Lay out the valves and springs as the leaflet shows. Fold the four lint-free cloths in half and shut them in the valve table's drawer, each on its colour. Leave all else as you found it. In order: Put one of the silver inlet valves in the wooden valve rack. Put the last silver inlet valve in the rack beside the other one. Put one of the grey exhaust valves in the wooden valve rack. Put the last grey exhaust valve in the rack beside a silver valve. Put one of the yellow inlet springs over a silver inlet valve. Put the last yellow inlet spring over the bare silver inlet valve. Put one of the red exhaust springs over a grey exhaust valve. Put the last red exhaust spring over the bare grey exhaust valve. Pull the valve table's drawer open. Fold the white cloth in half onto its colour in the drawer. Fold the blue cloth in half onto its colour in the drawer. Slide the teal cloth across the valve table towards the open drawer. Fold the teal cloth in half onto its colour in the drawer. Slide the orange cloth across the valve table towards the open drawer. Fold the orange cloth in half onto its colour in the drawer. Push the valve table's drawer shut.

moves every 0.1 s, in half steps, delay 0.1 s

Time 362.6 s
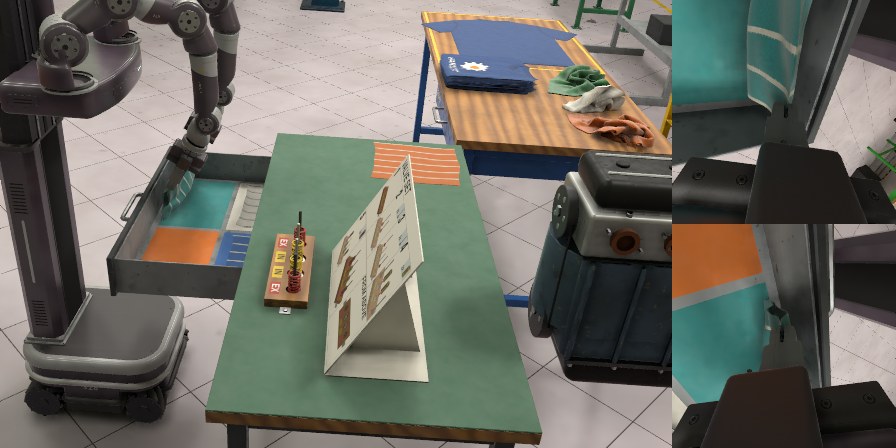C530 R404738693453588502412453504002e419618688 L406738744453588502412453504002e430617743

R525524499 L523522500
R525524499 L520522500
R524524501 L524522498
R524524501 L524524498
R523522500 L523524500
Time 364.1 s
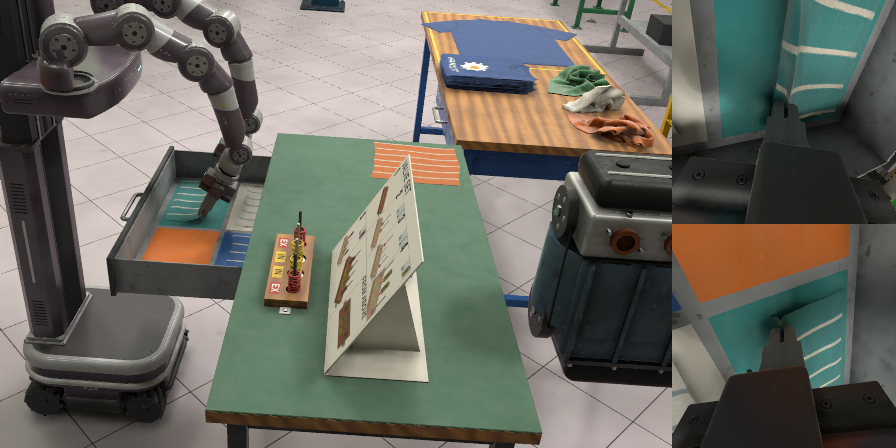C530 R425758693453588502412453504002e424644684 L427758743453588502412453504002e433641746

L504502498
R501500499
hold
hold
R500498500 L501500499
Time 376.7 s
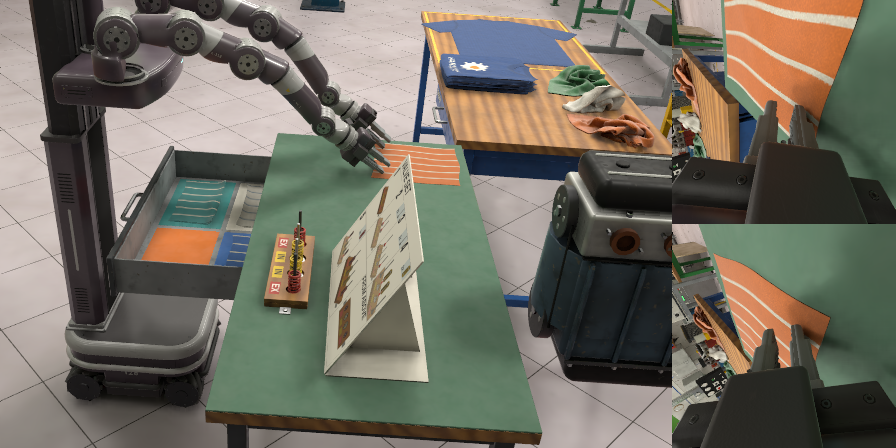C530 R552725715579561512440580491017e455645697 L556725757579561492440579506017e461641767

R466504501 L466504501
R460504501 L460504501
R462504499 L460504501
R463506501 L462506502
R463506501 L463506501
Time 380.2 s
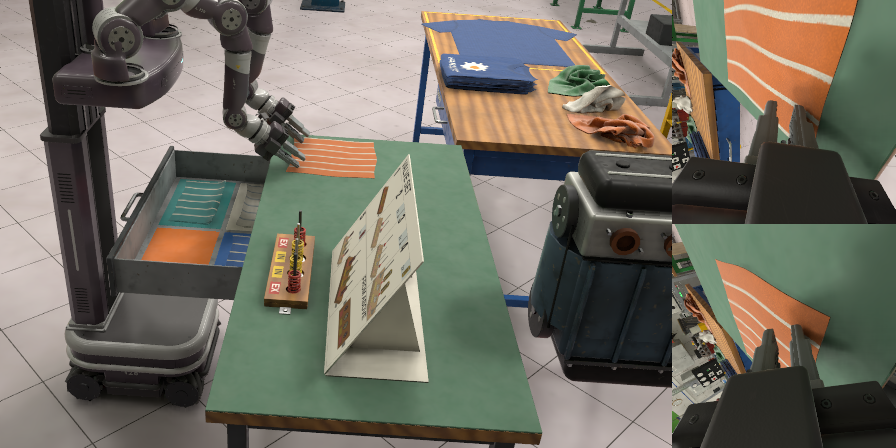C530 R491725717579561512440580491017e441621709 L493725759579561492440580506016e454621763

R473504499 L472504501
R479504499 L477504500
R484504499 L483504500
hold
hold
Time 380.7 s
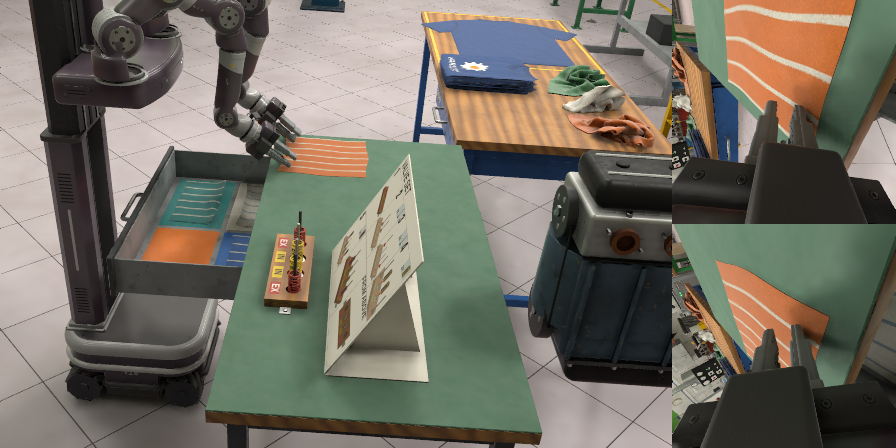C530 R486725717579560512440580491017e439621710 L487725760579561492440580506016e453622762

hold
R497500500500500508500 L497498500500500508500
R500494500502502516500 L499494501500500514500
R503484497503504520500 L503484503502498518500
R504476496505506524500 L506478503500498523500
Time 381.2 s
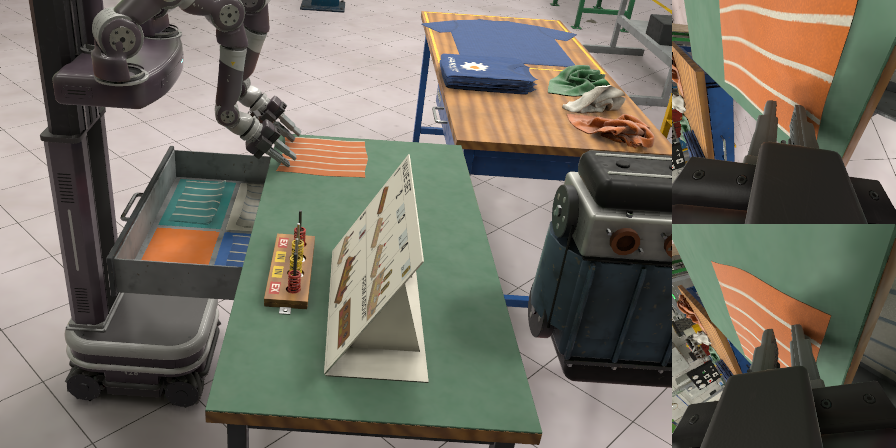C530 R486724717574566512434575492017e440615709 L487725760575566492434575507017e453616763

R504476496503506525500 L506476503499498524500
R503480497503504523500 L506480503502498521500
R501488499503502514500 L503488503502498513500
L500494500
hold
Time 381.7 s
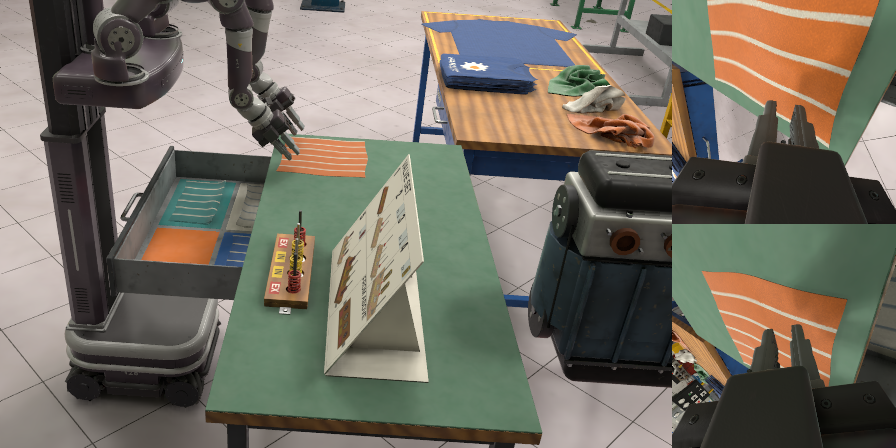C530 R487719717562577512422563497017e440606706 L489720761563577494423564506017e452606764

hold
R507494496500502508529 L503494500500500508529
R514492491502504518500 L510490498500498517500
R517492491503506523500 L516490501500498520500
R517494491503506523500 L518494504500498520500
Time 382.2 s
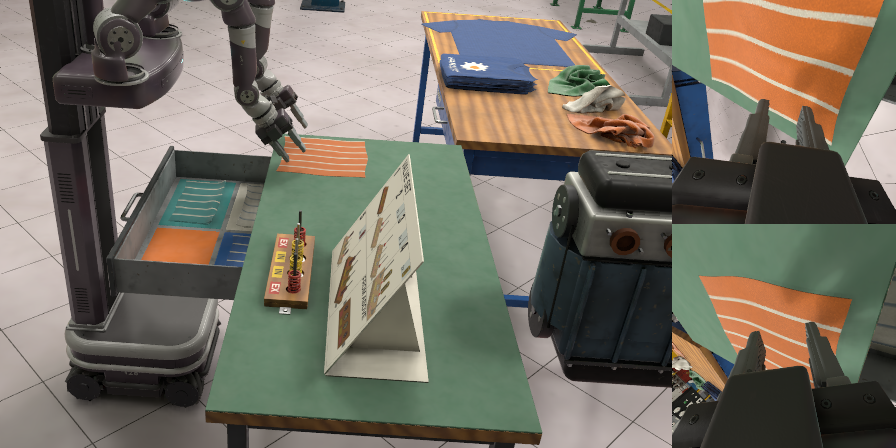C530 R489719716557582511418557499046e441604704 L490719761558581494419558505046e452603765

R517496491502504521500 L520494502500498520500
R518496493499504521500 L520494502500498520500
R518496493499504521500 L521494504500498520500
R518494493500504520500 L520494502502498521500
R520494488500504520500 L520496502502500521500
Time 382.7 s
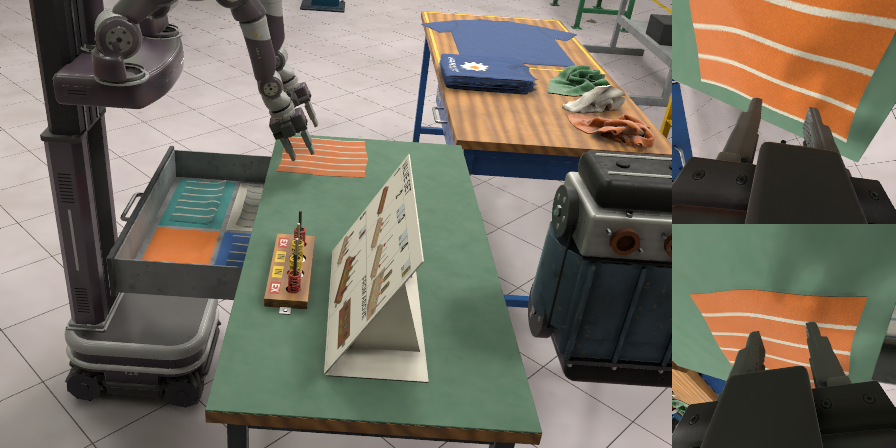C530 R494718714539591510408539503046e444602700 L496718762542591495409542504046e453598767

R521496490498502520500e524506492 L520496502502500518500e504504504
R520498494498500520500e527510495 L520500502502498518500e510514504
R518502493498502520500e521518495 L520502502500498520500e514518503
R517504494496502518500e520526497 L520506502502500521500e514524503
R517506497496500518500 L518508501502500518500e516530498
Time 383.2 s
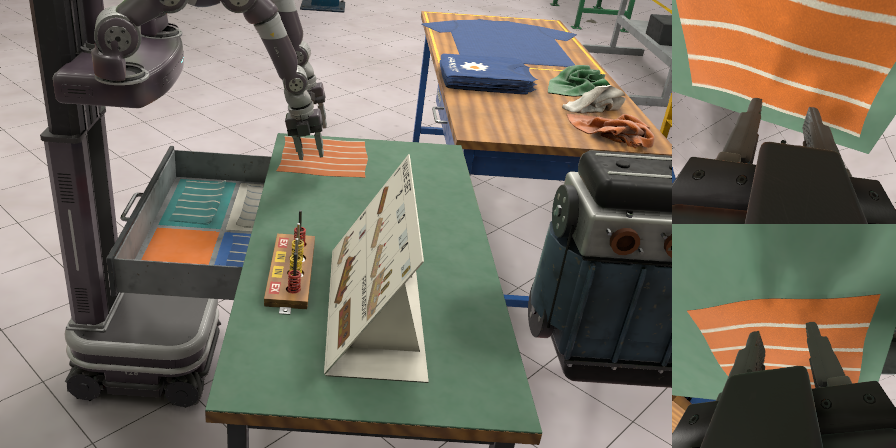C530 R500718711521597508402521505046e449604698 L502718762524597497403524503046e455601768

R516510498495500517500 L516510498502500518500e518534498
R514514500495500517500 L513512498503500520500
R514516500495498514500 L513512498503500517500
R511514500495498511500 L511512497502500516500
R507510498496500510500 L507508498500502511500
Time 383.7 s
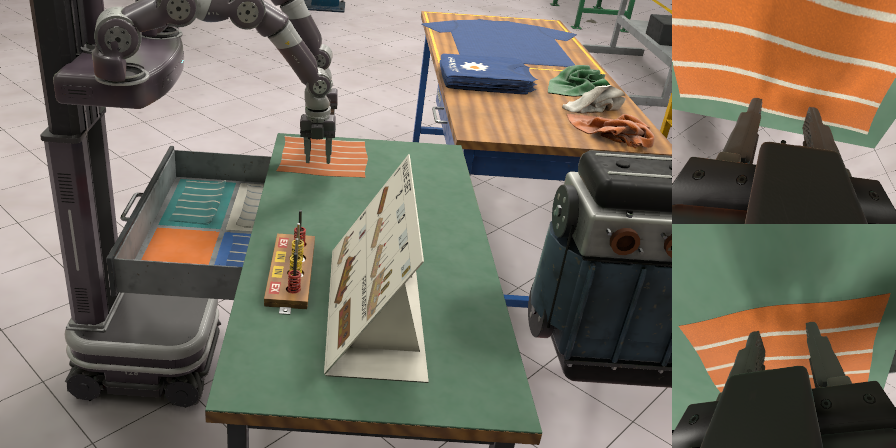C530 R505721711504600503400504504046e454614699 L507721762505600499400505504046e460610768

R504508498497500506500 L504506501502502507500
R501512499499500501500 L501510501
R499516499 L499516499
R499518499 L499518499
R500514500 L499516499
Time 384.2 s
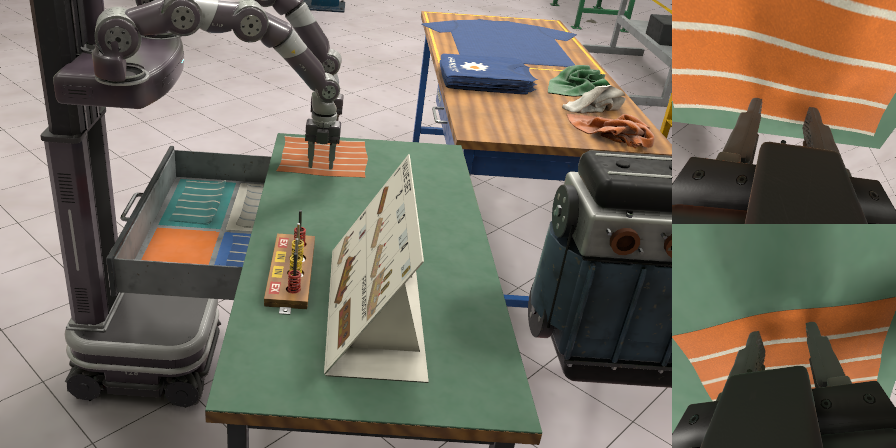C530 R506725711499600500400499504046e456622699 L508725762499600500400499505046e461616767

R499508499 L500508500
hold
hold
hold
R497498500 L496500499
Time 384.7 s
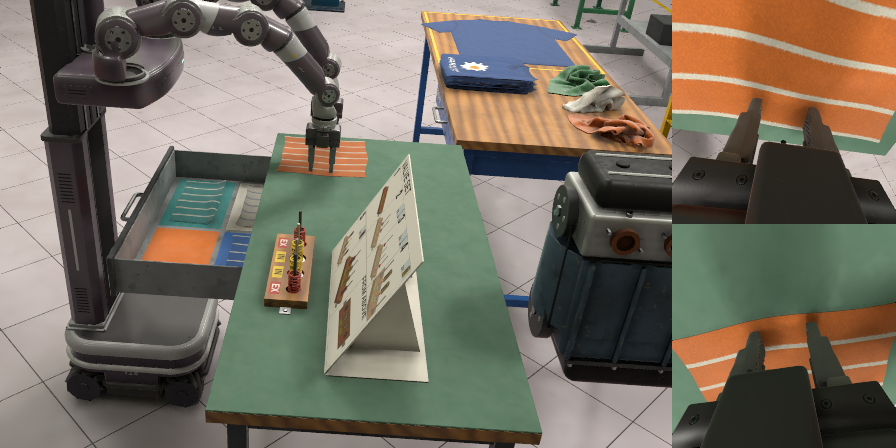C530 R506728711499600500400499504046e456624699 L508727762499600500400499505046e462619767

R497502500499500499500 L496502499500498497500
R497504500 L496504499
R497504500500500497500 L496504499
R499504501 L497504500
R497506500 L497504500
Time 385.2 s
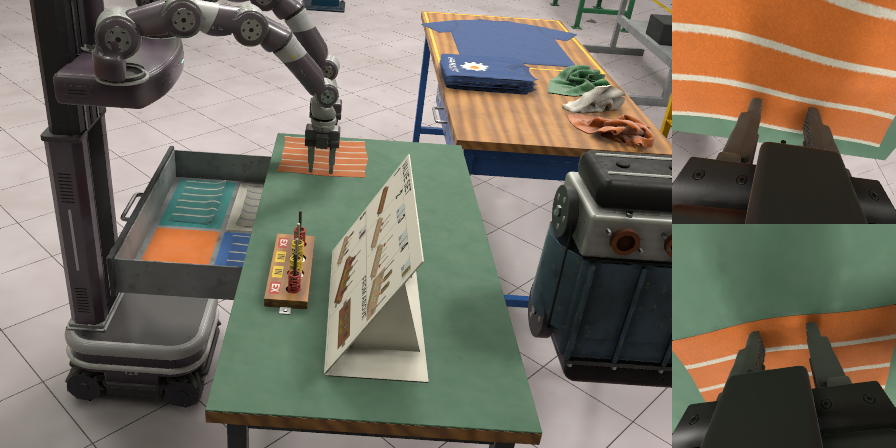C530 R506728711501600500400501504046e456624699 L508729762500600500400500504046e461619767

L497504500
hold
L497506500
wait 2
R497504500500500500492 L497504500500500500492
hold
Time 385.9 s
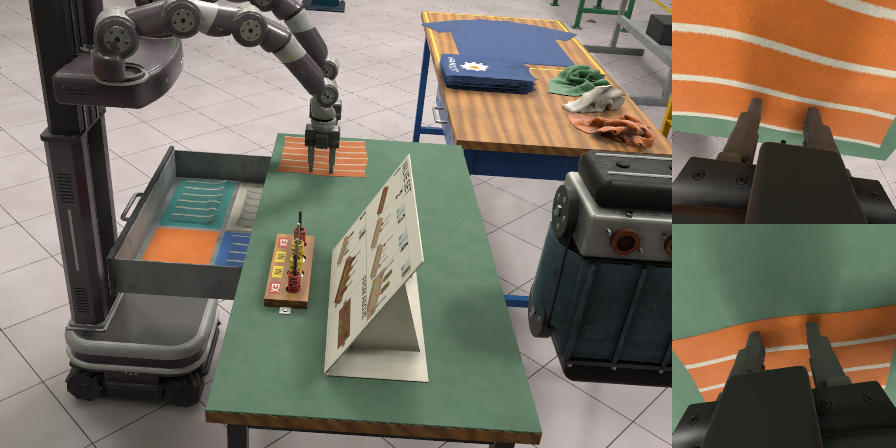C530 R506728711501600500400501504046e456624699 L508729762500600500400500504046e462619767

R497506500500500500492 L497504500500500500492
hold
R496504499500500500492 L497504500499500499492
hold
R497504500500500500492 L497504500500500500492
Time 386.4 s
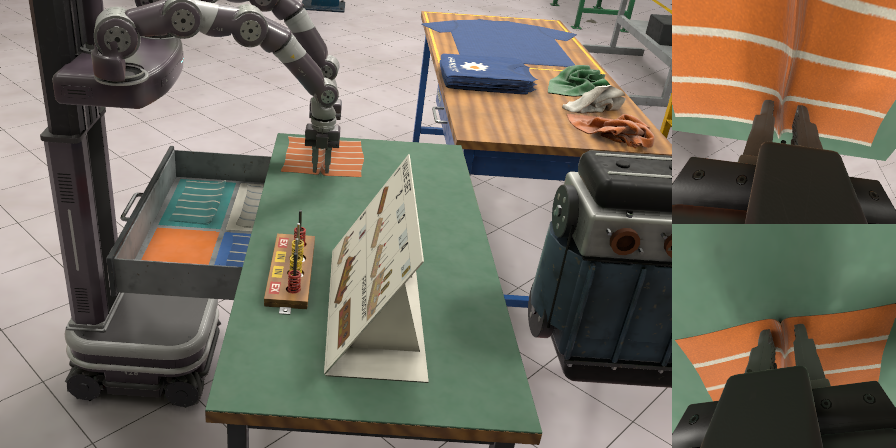C530 R506728711501600500400501504023e456624700 L508729762501600500400501504023e462619767

hold
R497506500500500500493 L499504499500500500494
hold
R496504499500500500497 L497504500499500501497
hold
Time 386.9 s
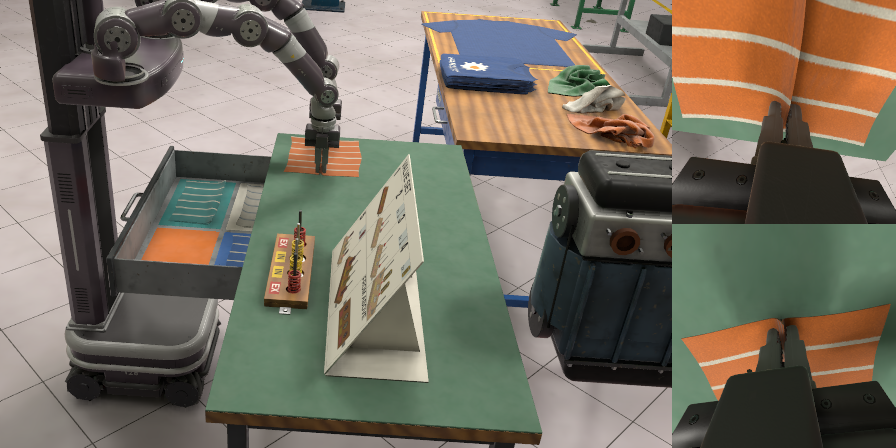C530 R506728711501600500400501504003e456624700 L508729762501600500400501504003e462619767

R496506499501500501497 L497504500500500500497
hold
R496504499
hold
L497506500
R496506499
L497504500
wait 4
R496504499
hold
hold
R496506499
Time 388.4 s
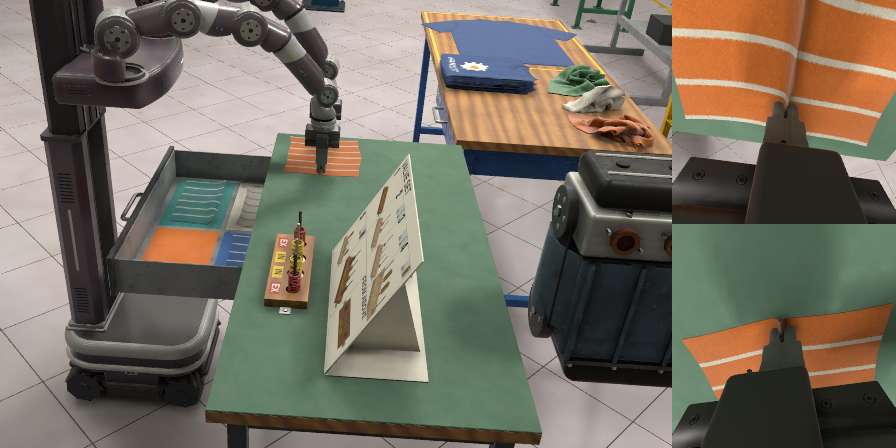C530 R506728711501600500400501504002e456624699 L508729762501600500400501504002e462619767

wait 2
R497498500 L496496499
R497490500 L496488499
R499478499 L499476499
R497468497 L497468500
R494462497 L494462500
R496460499 L496458502
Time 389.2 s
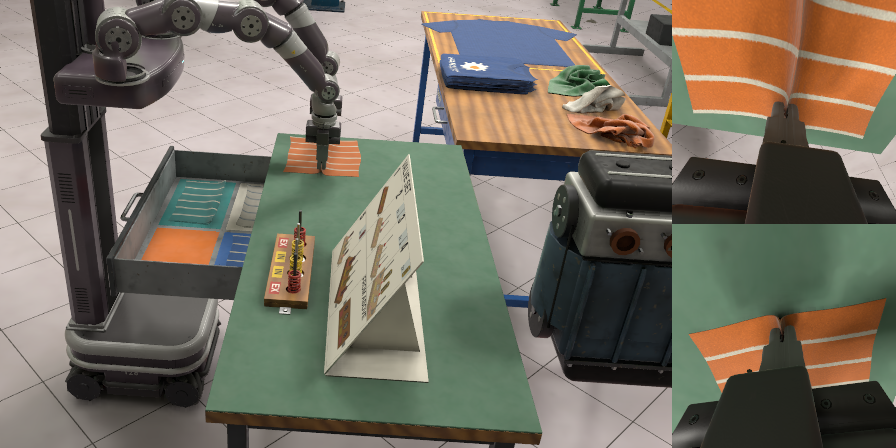C530 R506724711501600500400501504002e455618699 L508724762501600500400501504002e461613767

R497456500 L496458499
R497454500 L496458499
R497452500 L497454497
R496452502 L497450497
R494452503 L497448500
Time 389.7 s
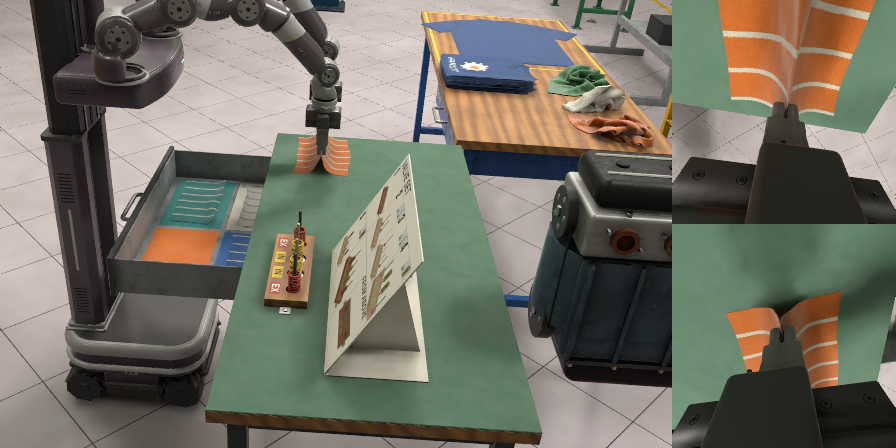C530 R506711711500600500400500504002e453608699 L507712762501600500400501504002e458603767

R496452502 L497450503
R497452500 L499454501
R499456499 L499458499
R499462499 L500460497
R499468499 L500466500
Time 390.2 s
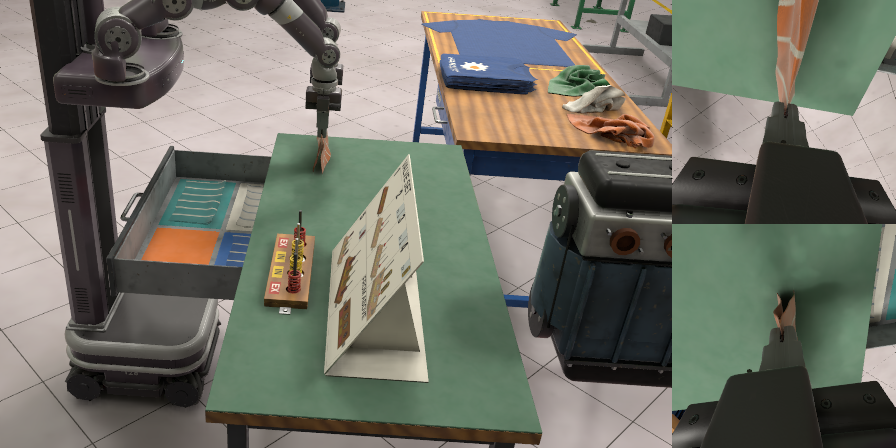C530 R506699711501600500400500504002e451600698 L507699762500600500400500504002e455595768

R499480499 L500478500
hold
hold
hold
hold
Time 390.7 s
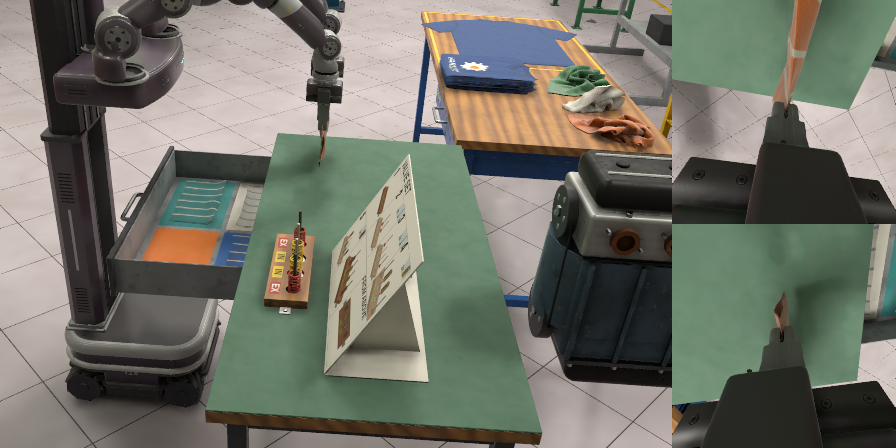C530 R506696711500600500400500504002e450599698 L507696762500600500400500504002e454594768

R497498500
hold
hold
hold
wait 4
R482498499 L482498499
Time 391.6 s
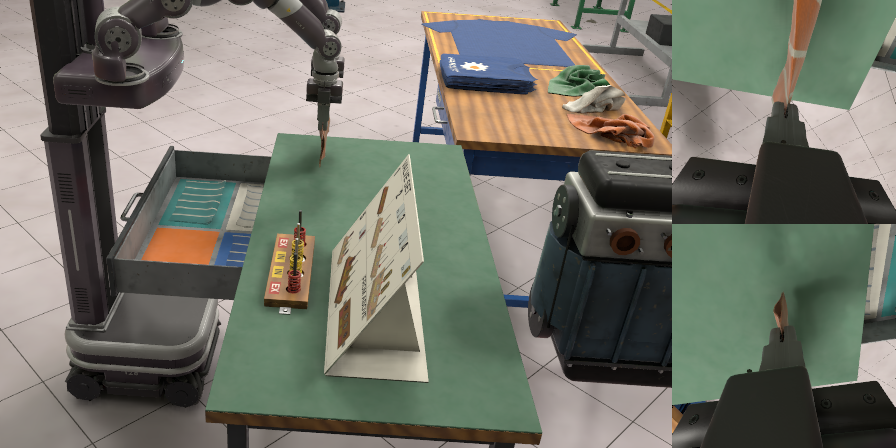C530 R506696711500600500400500504002e450599698 L507696762500600500400500504002e454594768

R465498499 L463498501
R446496501 L445496503
R434494503 L434496506
R431494503 L431496506
R432496501 L434498506
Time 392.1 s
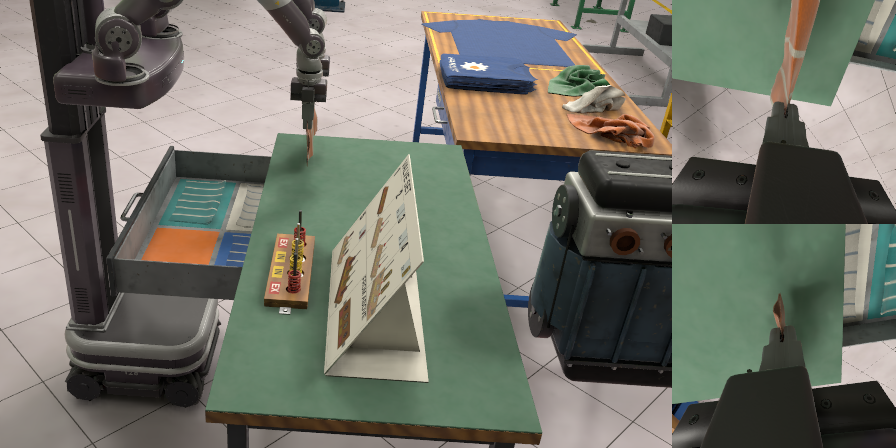C530 R492696712501600500400501504002e444589699 L493695763501600500400501504002e448585768

R432498501 L434498503
R429498501500500503500 L432500501500500503500
R426500502499500507500 L429502499500500508500
R426502502500500511500 L429506499500502511500
R431506503500500514500 L429510501500502514500
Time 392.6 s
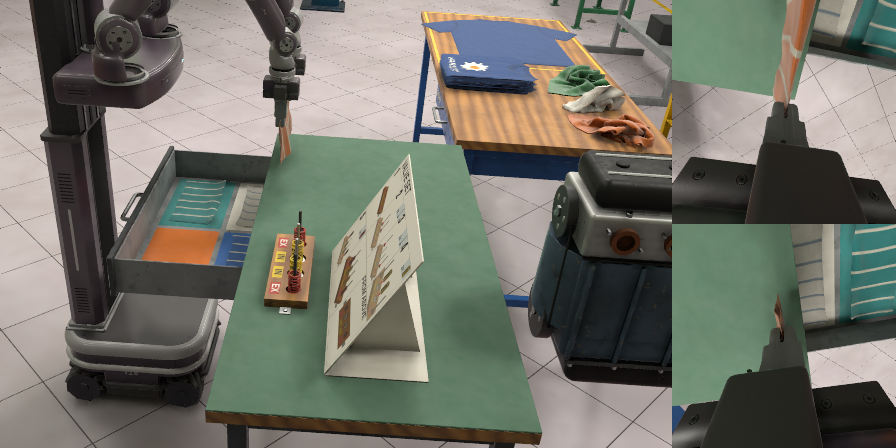C530 R473696713497600500400497504002e436582700 L475696763497600500400497504002e442579768

R431512503500500514500 L431512503500500514500
R434512503500500514500 L432510501500500514500
R439508500500500514500 L438506501502500513500
R450504500500500511500 L452504501500500511500
R465504499502500507500 L466504501500500508500
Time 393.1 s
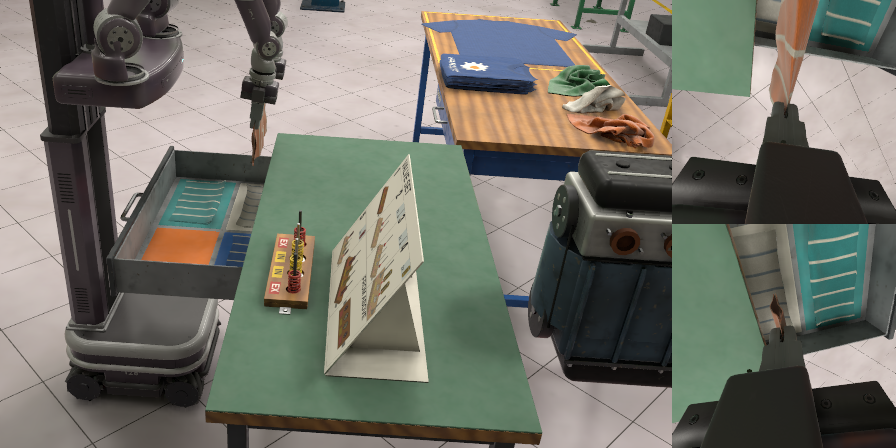C530 R457699713485599500401485504002e434581702 L459699764485599500401485504002e441578768

R482504499502500504500 L480502500
hold
hold
hold
R497498500
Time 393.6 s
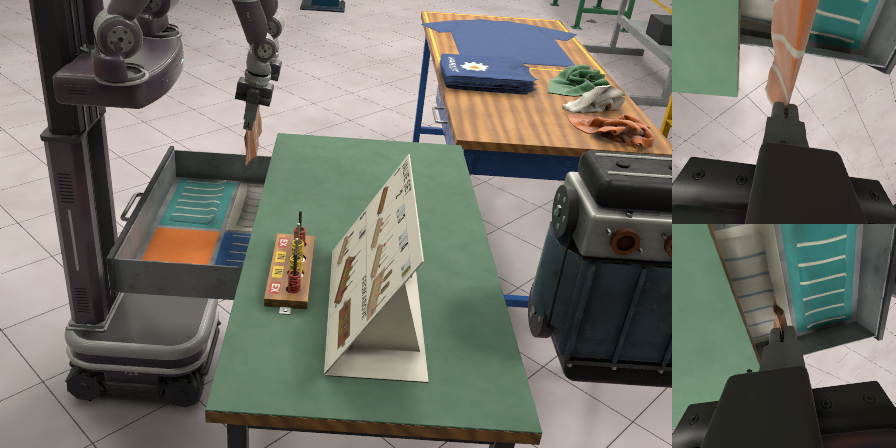C530 R455699713483599501401483504002e434581702 L456699764483599501402483504002e441578768

hold
hold
B499496500
B497488500
B494479500
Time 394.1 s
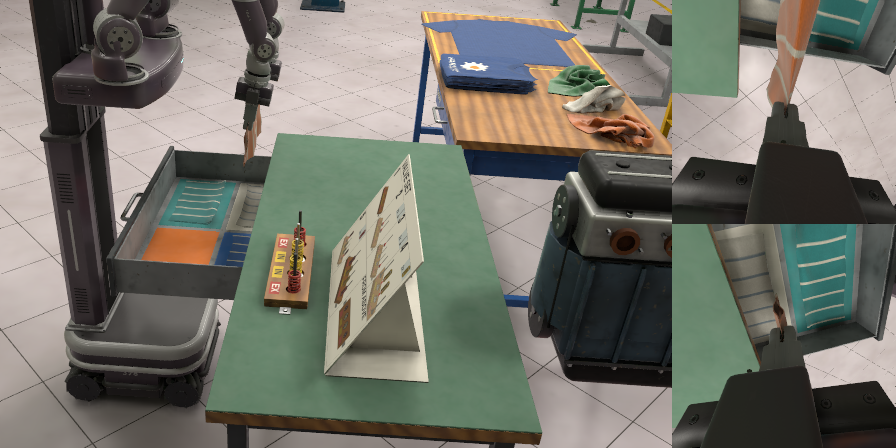C530 R454699713483599500401483504002e434581701 L456700763483599500402483504002e440578767

B491469500
B489460500
B487453500
B485446500
B483441500
